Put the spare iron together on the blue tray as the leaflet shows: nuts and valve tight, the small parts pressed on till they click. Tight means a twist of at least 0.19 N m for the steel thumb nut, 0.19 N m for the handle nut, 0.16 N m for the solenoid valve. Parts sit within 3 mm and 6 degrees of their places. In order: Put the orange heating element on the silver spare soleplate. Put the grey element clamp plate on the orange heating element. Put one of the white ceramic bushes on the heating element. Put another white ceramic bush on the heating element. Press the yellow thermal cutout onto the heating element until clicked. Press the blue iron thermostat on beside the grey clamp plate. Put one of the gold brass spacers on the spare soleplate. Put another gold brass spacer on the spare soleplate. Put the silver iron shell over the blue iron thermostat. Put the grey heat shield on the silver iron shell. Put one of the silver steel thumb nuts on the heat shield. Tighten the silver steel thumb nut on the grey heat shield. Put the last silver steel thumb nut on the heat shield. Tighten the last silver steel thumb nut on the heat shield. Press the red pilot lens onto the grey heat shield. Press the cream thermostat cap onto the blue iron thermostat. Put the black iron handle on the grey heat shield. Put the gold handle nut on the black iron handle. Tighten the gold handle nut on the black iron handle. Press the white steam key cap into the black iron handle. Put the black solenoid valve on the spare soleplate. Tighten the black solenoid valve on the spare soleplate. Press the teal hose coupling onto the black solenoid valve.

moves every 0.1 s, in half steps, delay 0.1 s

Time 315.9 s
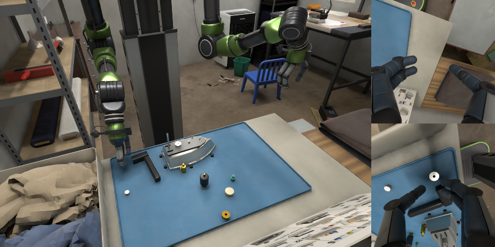C536 R435643389501600503489497599029t500477645i512523646m488523646e408570486 L596600440500600499585500553060t500539637i512462638m488462638e525576489

R492514501
hold
hold
hold
hold
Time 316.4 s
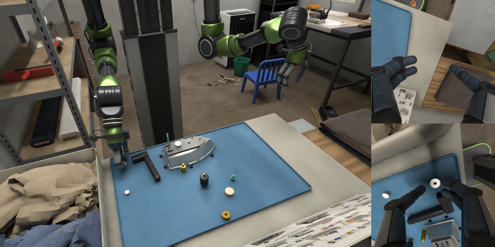C536 R435644389501600503489497599029t500477645i512523646m488523646e409570486 L596600440500600499585500553060t500539637i512462638m488462638e525576489

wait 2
R499510506
R497520508500502500500
R497526510
R497524506
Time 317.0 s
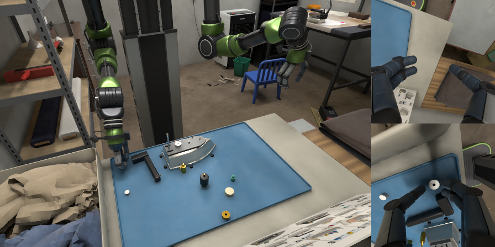C536 R435648390501600503490497599029t500477645i512523646m488523646e409570486 L596600440500600499585500553060t500539637i512462638m488462638e525576489

R498518502
R496512500
hold
hold
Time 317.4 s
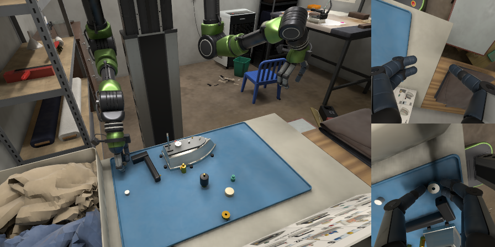C536 R435649390501600503490497599029t500477645i512523646m488523646e409571486 L596600440500600499585500553060t500539637i512462638m488462638e525576489

R498502502t500499501
hold
Rt500498501
Rt500503500i500496500m500496500
Rt500504500i500490500m500489500
Rm500490500
Rt500505500i500495500m500495500
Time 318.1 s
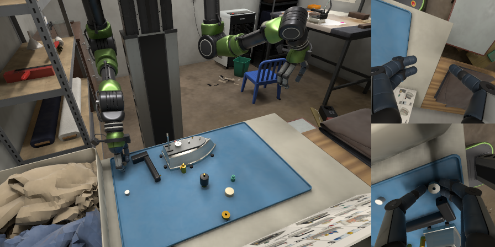C536 R435649390501600502490498599020t500479645i512516647m488515647e409571486 L596600440500600499585500553060t500539637i512462638m488462638e525576489

Rt500505500i500497500m500497500
Rt500505500
Rt500503499i500498499m500498499
Rt500507497i500495498m500495498
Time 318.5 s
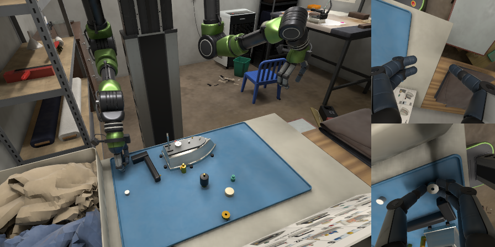C536 R435649390501600502490498599017t500480646i512514647m488514647e409571486 L596600440500600499585500553060t500539637i512462638m488462638e525576489

Rt500511496i500492497m500492497
Rt500511496
Rm500492497
hold
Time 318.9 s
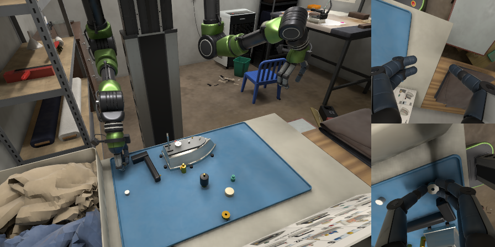C536 R434650390501600502490498599014t500482645i512512646m488513646e409571486 L596600440500600499585500553060t500539637i512462638m488462638e525576489

hold
R500482504i500493498m500492497
R500458502
R500422500
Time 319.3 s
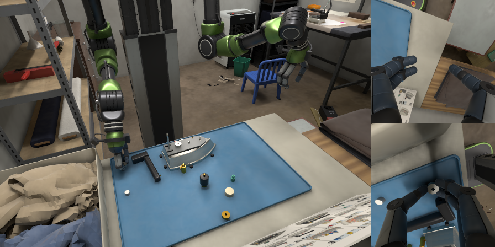C536 R434647390501600503490497599013t500482645i512512646m488513646e409570486 L596600440500600499585500553060t500539637i512462638m488462638e525576489

R500396502
R500378504
R505372509
R533380515
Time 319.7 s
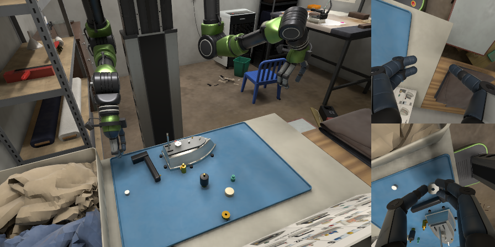C536 R435627390501600502490498599013t500482645i512512646m488513646e408569489 L596600440500600499585500553060t500539637i512462638m488462638e525576489

R566394522502500500500
R600424527
R620452529
R632476532
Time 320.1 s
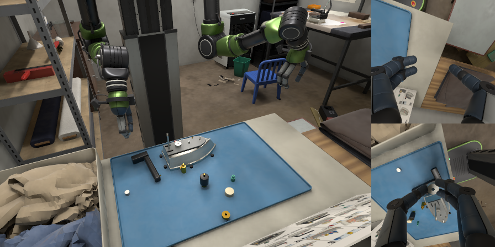C536 R449612395500600503490497599013t500482645i512512646m488513646e400571481 L596600440500600499585500553060t500539637i512462638m488462638e525576489

R633488534
R633492534
R631492534
R634490530
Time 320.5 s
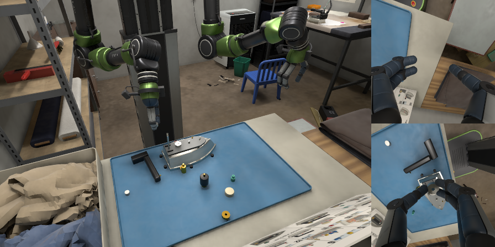C536 R475610401500600503490497599013t500482645i512512646m488513646e403575465 L596600440500600499585500553060t500539637i512462638m488462638e525576489

R632492530
R632494528
R624506528
R602538522
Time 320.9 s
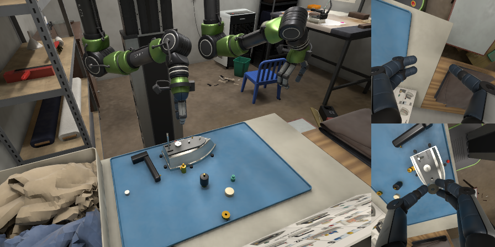C536 R498610406500600503490497599013t500482645i512512646m488513646e418577454 L596600440500600499585500553060t500539637i512462638m488462638e525576489

R573574517502500498500
R539596512
R513594507
R498570504
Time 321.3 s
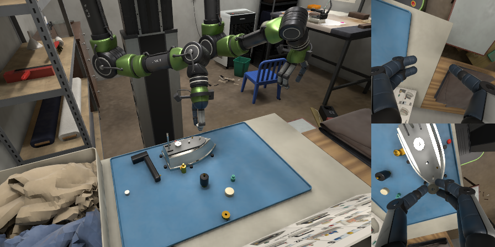C536 R506624407500600504490496599013t500482645i512512646m488513646e424576452 L596600440500600499585500553060t500539637i512462638m488462638e525576489

R494544501
R496520500
R498508500500500500500
hold
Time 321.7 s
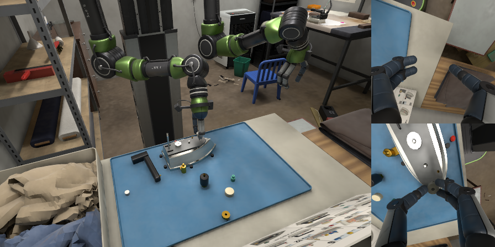C536 R505630407500600504490496599013t500482645i512512646m488513646e423576452 L596600440500600499585500553060t500539637i512462638m488462638e525576489

hold
hold
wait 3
R500502504502500502500
R501506506503500506500
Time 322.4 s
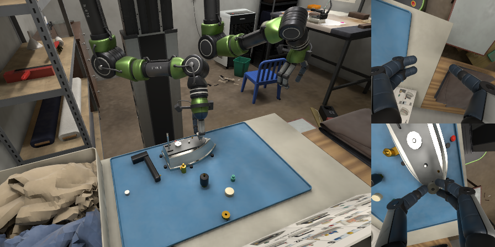C536 R505630407500600504490496599013t500482645i512512646m488513646e423576452 L596600440500600499585500553060t500539637i512462638m488462638e525576489

R501508506
R502508504
R498508502
R498510500
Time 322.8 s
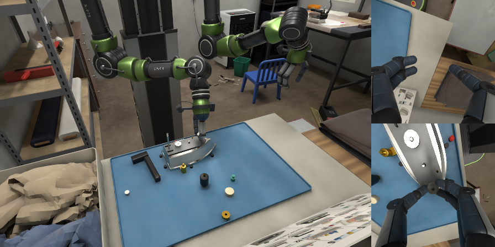C536 R506631408497600506490494599013t500482645i512512646m488513646e425576452 L596600440500600499585500553060t500539637i512462638m488462638e525576489

Rt500508498i500492497
hold
hold
hold
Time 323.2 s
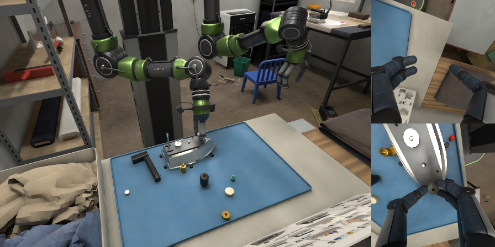C536 R506632408498600505490494599013t500482645i512512646m488513646e425576452 L596600440500600499585500553060t500539637i512462638m488462638e525576489

R494504501498500498500
R492500501497500494500
hold
R494504499
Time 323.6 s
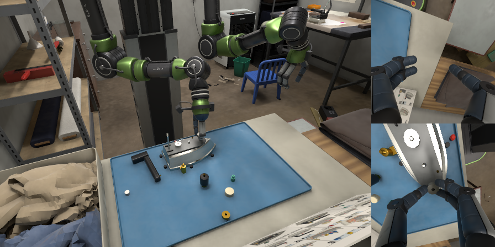C536 R506632408500600504490496599013t500482645i512511646m488512646e423576452 L596600440500600499585500553060t500539637i512462638m488462638e525576489

R496504500
R496508502
hold
hold
